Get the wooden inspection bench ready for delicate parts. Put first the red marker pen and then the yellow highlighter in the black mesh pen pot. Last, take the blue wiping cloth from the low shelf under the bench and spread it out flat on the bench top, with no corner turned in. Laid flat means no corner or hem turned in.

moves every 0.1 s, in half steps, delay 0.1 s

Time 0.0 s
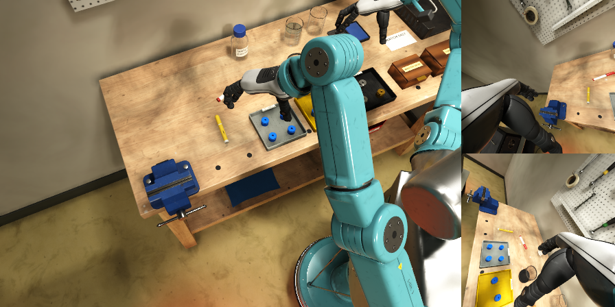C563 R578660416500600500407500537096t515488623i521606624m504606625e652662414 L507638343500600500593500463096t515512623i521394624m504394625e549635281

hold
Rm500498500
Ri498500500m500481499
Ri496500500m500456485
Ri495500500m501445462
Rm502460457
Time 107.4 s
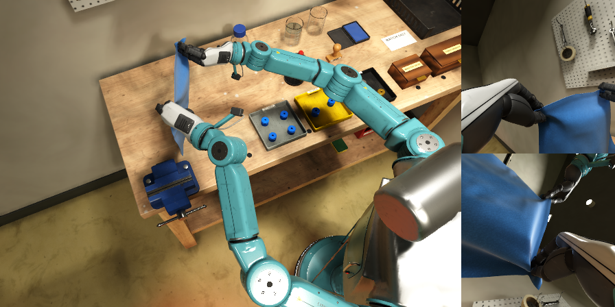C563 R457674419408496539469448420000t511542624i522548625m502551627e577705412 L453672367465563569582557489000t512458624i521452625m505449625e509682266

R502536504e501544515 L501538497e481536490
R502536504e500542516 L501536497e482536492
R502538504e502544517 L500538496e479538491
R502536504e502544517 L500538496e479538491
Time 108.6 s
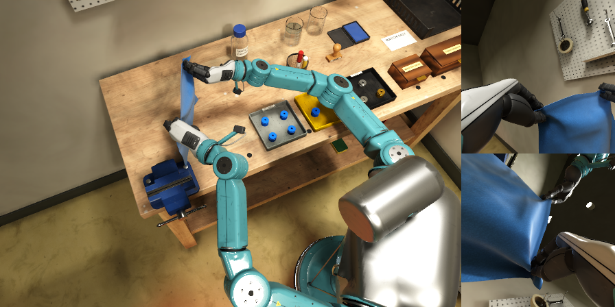C563 R458690419408494539469449420000t511542624i522548625m502551627e578727421 L455688367464563569581558489000t512458624i521452625m505449625e499700263

hold
R502500504 L501502497
hold
hold
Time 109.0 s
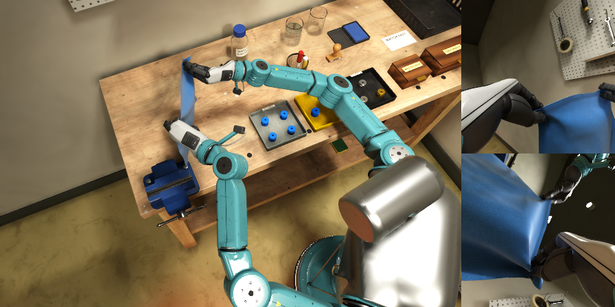C563 R458691419408494539469449420000t511542624i522548625m502551627e578727421 L454689367464563569581558489000t512458624i521452625m505449625e499700263

hold
R486502517492504498500 L489506513498502501500
R473504531482508496500 L477510529495502503500
R463506536477512495500 L467514536492500507500
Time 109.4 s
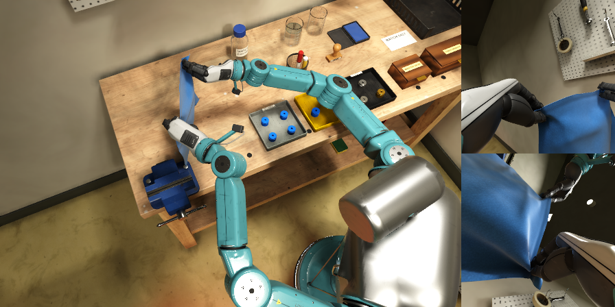C563 R456691421409497541467445423000t511542624i522548625m502551627e577726420 L453689369464563569580558488000t512458624i521452625m505449625e500700264

R457506535474514494500 L465514535493498508500
R454504528471514493500 L460514527494498510500
R452504520472514495500 L455514518497498511500
R453506510475516496500 L455514509499496510500
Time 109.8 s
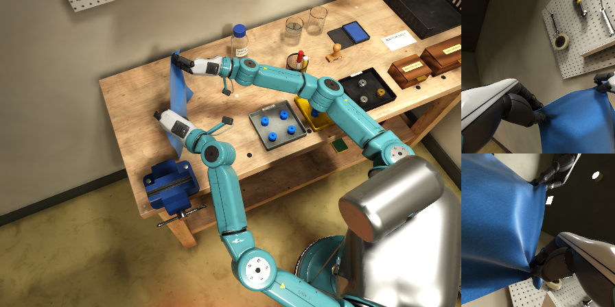C563 R447692428413510548458433439000t511542624i522548625m502552627e569724415 L445692376460564565577563486000t512458624i521452625m505449625e504701274

R457506505475514496500 L458514502500496509500e509502520
R465504503479512495500 L466510500500496509500e509498513
R473502501485510497500 L474506498500496509500e508498510
R487502501492506498500 L483506498
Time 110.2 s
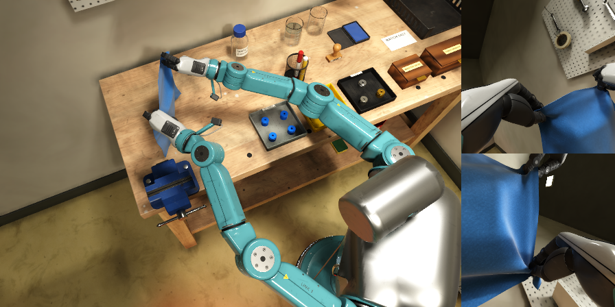C563 R438694429418522554451425455000t511542624i522548625m502552627e559721407 L436694377453562563573568488000t512458624i521452625m505449625e506702279

R496502500497504499500
hold
hold
hold
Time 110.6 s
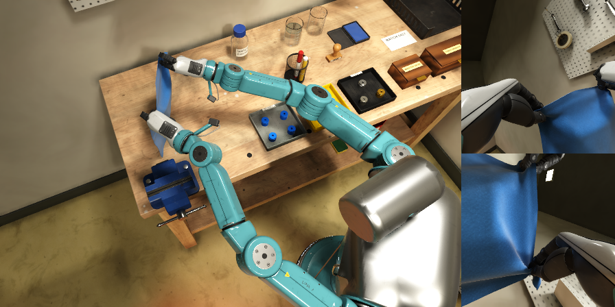C563 R437694429420524555449424458000t511542624i522548625m502552627e557720405 L435694377452561563572569488000t512458624i521452625m505449625e507702280

hold
hold
hold
hold
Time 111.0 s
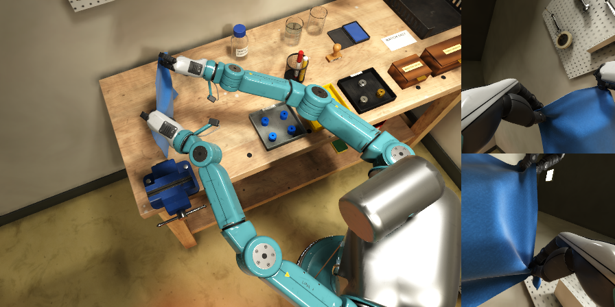C563 R437694429420523555449424458000t511542624i522548625m502552627e557720405 L435694377452561563572569488000t512458624i521452625m505449625e507702280

hold
hold
hold
hold
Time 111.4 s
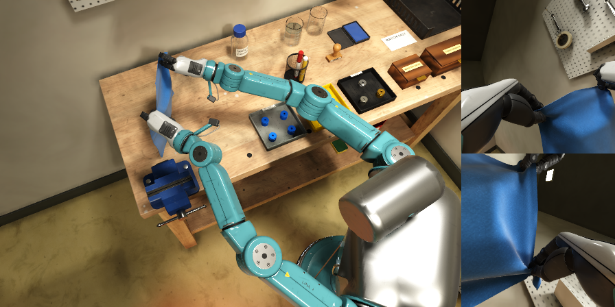C563 R437694429420523555449424458000t511542624i522548625m502552627e557720405 L435694377452561563572569488000t512458624i521452625m505449625e507702280

hold
hold
hold
hold
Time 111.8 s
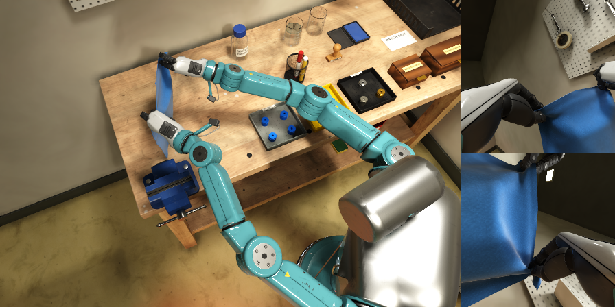C563 R437694429420523555449424458000t511542624i522548625m502552627e557720405 L435694377452561563572569488000t512458624i521452625m505449625e507702280

hold
hold
hold
hold
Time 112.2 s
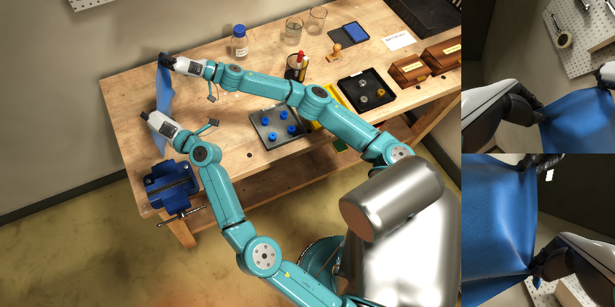C563 R437694429420523555449424458000t511542624i522548625m502552627e557720405 L435694377452561563572569488000t512458624i521452625m505449625e507702280

hold
hold
hold
hold
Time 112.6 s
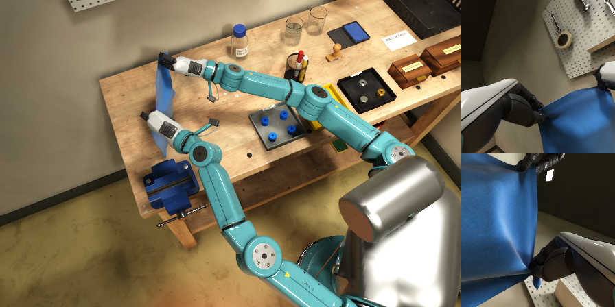C563 R437694429420523555449424458000t511542624i522548625m502552627e557720405 L435694377452561563572569488000t512458624i521452625m505449625e507702280

hold
hold
hold
hold
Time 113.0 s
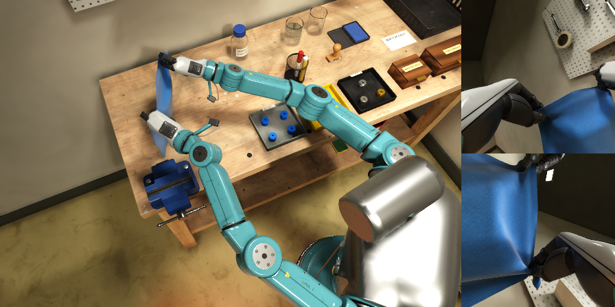C563 R437694429420523555449424458000t511542624i522548625m502552627e557720405 L435694377452561563572569488000t512458624i521452625m505449625e507702280

hold
hold
hold
hold
hold
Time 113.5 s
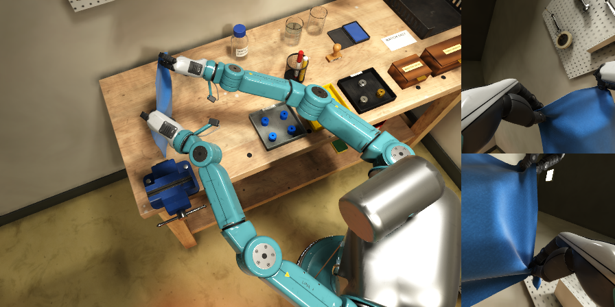C563 R437694429420523555449424458000t511542624i522548625m502552627e557720405 L435694377452561563572569488000t512458624i521452625m505449625e507702280

hold
hold
hold
hold
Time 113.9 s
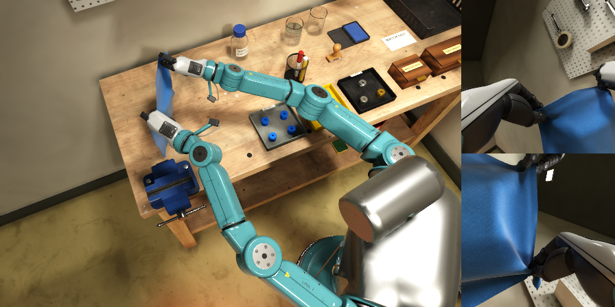C563 R437694429420523555449424458000t511542624i522548625m502552627e557720405 L435694377452561563572569488000t512458624i521452625m505449625e507702280

hold
hold
R513514502495498498500 L513514502492496498500
R526528502489496497500 L527530503482492496500
R539538504486494496500 L542538506479490495500
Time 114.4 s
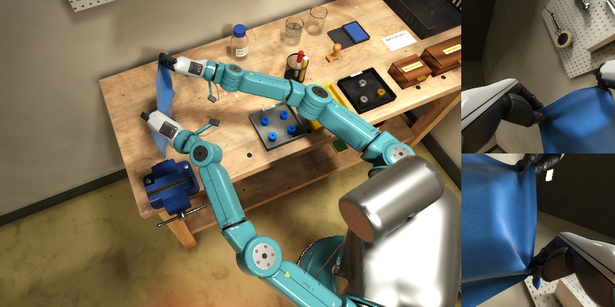C563 R438695429420525554449424460000t511542624i522548625m502552627e558721406 L436696377452563561572568488000t512458624i521452625m505449625e507702281

R545542503485494493500 L549542505478490494500
R550542500483494493500 L554544502478490494500
R554544498482492492500 L557544501480492493500
R554544498482492492500 L555546500485492493500
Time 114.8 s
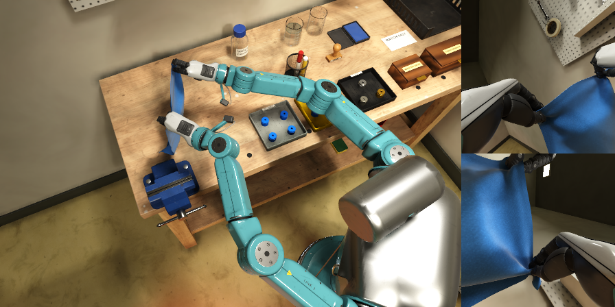C563 R447704429419534548447422467000t511542624i522548625m502552627e568726415 L446705377450573547576563483000t512458624i521452625m505449625e508700281

R553544496482494492500 L554548498485494494500
R551544497483494489500e557502528 L555548497487496493500
R551544497483496489500e557500526 L555546497488496495500
R551544497483496489500e553502521 L554548498489496497500
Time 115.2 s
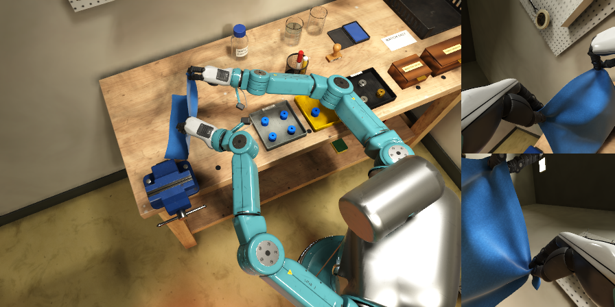C563 R458714428420545539443421475000t511542624i522548625m502552627e581728422 L458715377451579537579558480000t512458624i521452625m505449625e508700281

R548548496483496489500e551504518 L552550499489498497500
R547550495484498488500 L551550497492498498500
R547550495483500486500 L551552497492498498500
R545548498483500486500 L552552499493500499500
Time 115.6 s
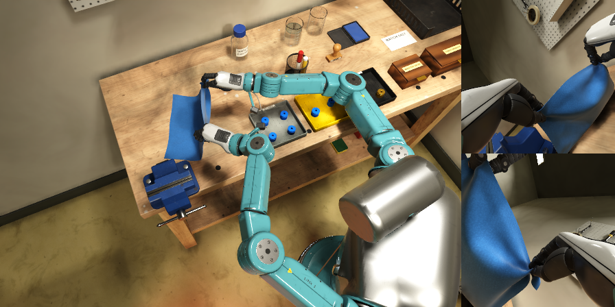C563 R469725427423556531438423484000t511542624i522548625m502552627e592730426 L469726376452582530580555478000t512458624i521452625m505449625e508701282

R545548498483500486500 L552552499494500501500e498530513
R544546497484500488500 L549550498494500501500e497540515
R542546498484500488500 L547548499494502501500
R540540498485500490500 L545544498
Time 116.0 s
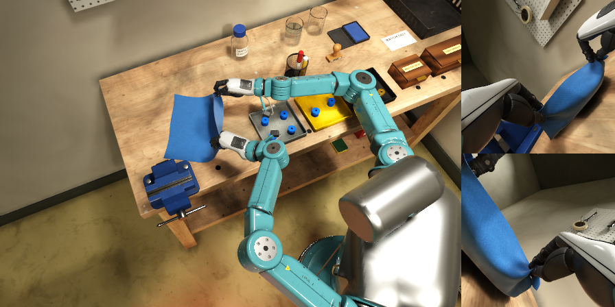C563 R479735427429566524431428493000t511542624i522547625m502552627e601730428 L480737375452584526580554475000t512458624i521452625m505449625e508707284

R538536498485500490500 L544540497496500502500
R533534498486500492500 L539536497
R532530501487500493500 L536532499498500501500
R530524500490500494500 L531526499e504524511
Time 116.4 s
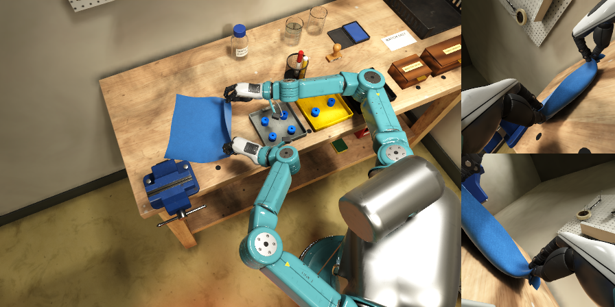C563 R488744426434573517426433501000t511542624i522547625m502552627e609730429 L490746374450583524579555474000t512458624i521452625m505449625e509711287

R524520498490500494500 L527522499e500536509
R513512499 L515514499500500500500e498528505
Le499510503
hold
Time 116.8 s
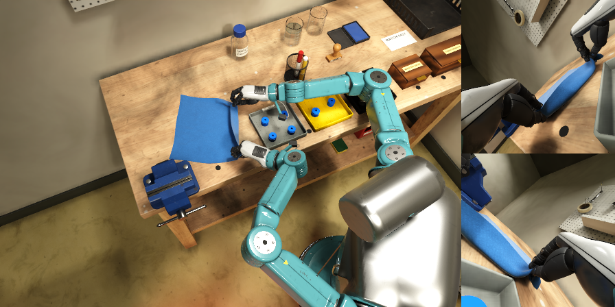C563 R493748426437577512423436505000t511542624i522547625m502552627e614730429 L495751374450583524579555473000t512458624i521452625m505449625e509716289

hold
hold
L500500500
Rt509534481i496477487m503484491 Lt508464480i496523487m500513493
Rt507521490i498489494m502494495 Lt506478489i498511494m499503497
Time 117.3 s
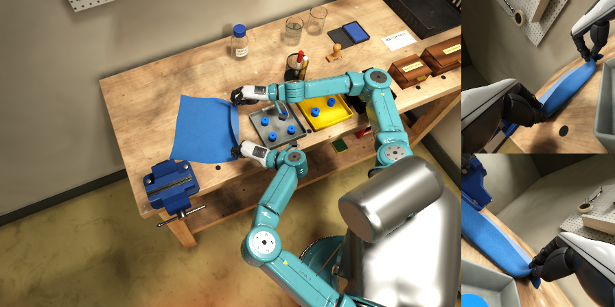C563 R493748426437577512423436505000t511542624i522547625m502552627e614730429 L495751374450583524579555473000t512458624i521452625m505449625e509716289

Rt505495499i500511501m501511498 Lt503505498i500487501m499487500
Rt504479501i500521501m501520499 Lt503521500i500477501m500481500
Rt505475501i499524501m501518499 Lt505525501i501477501m501483500
Rt502479501i499520500m501514500 Lt502520501i500482500m501487501
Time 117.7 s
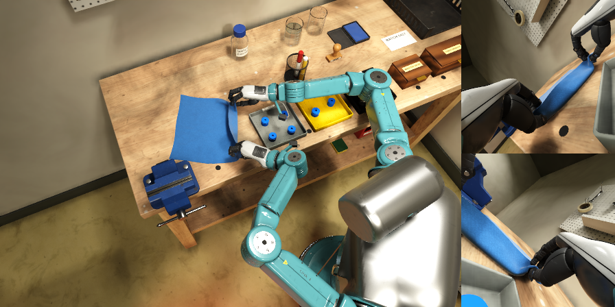C563 R493748426437577512423436505018t514531624i522561626m504566626e614730429 L495751374450583524579555473018t514469624i521436626m504435625e509716289

Rt501492500i500509500m500506500 Lt500508500i500493499
Rt500499500m500502500 Lt500501500
hold
Lt500499500
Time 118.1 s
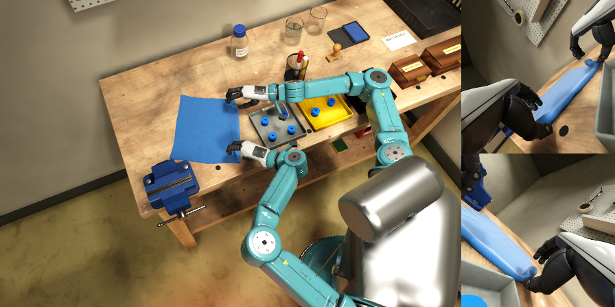C563 R493748426437577512423436505041t515519624i521575626m504574625e614730429 L495751374450583524579555473040t515481624i521425625m505425626e509716289

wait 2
R503500501 L503500501
R512498500 L509498500
R521496497 L515496499
R526496497 L518494499
R526494497 L516492500
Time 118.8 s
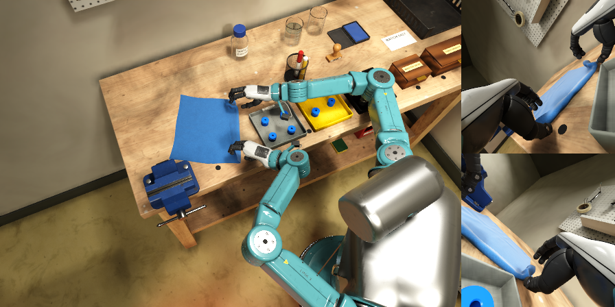C563 R496748425437576512424436505041t515519624i521575626m504574625e616730429 L498750374450583524579555473040t515481624i521425625m505425626e510716289

R524488498 L515488499
R521478500 L515480499
R515458499 L513458499
R509438500499502498500 L510436497e510450497
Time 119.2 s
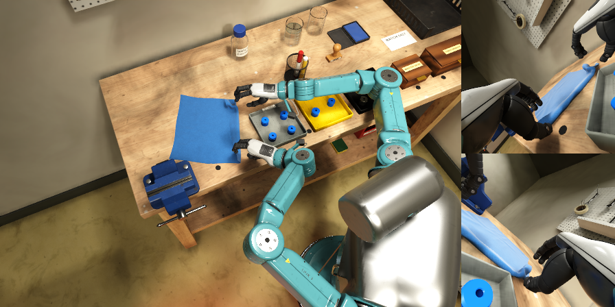C563 R501744425437577512423436505041t515519624i521575626m504574625e621728428 L501746374450583524579555473040t515481624i521425625m505425626e511714290

R495436503498508496500 L501426493e509440491
R479444507496514493500 L491428491e509434484
R462464514492522490500 L478438489e503444476
R451478518492530489500e425488500 L473444485e495458473
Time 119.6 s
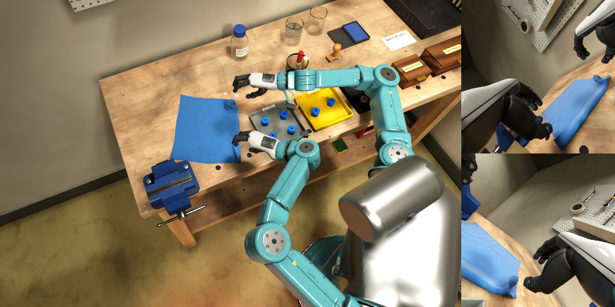C563 R499731426441579515422439513041t515519624i521575626m504574625e618725429 L500731372450583524579555473040t515481624i521425625m505425626e512702288

R443492517491532487500 L469454481
R442496518491532484500 L467460482
R443500520491534484500 L468462483
R441498521492534486500 L466462484
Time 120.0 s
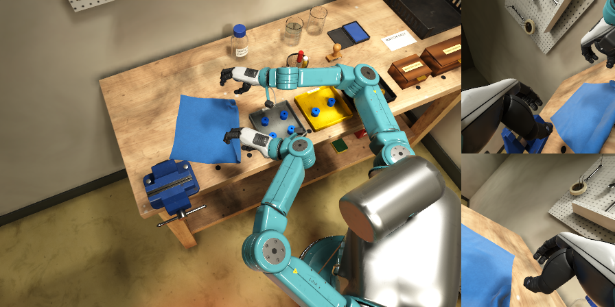C563 R487730431454586521421450536041t515519624i521575626m504574625e600723428 L494721369450583524579555473040t515481624i521425625m505425626e511695282

R443500520492532486500 L467462482
R446500518493532488500 L470464482
R456502515494526489500 L474472487
R469500510496518493500 L484482491
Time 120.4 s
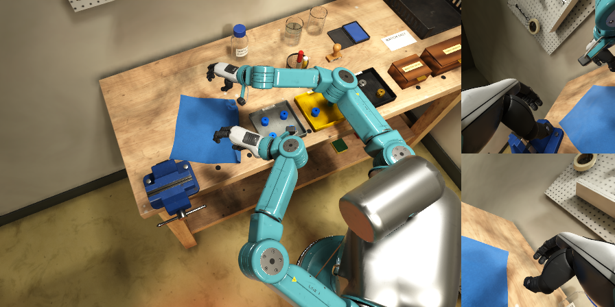C563 R476730435469592524428461556041t515519624i521575626m504574625e580720421 L487713365450583524579555473040t515481624i521425625m505425626e509692277

R485502506 L493490495
R495500503 L497496499
hold
hold
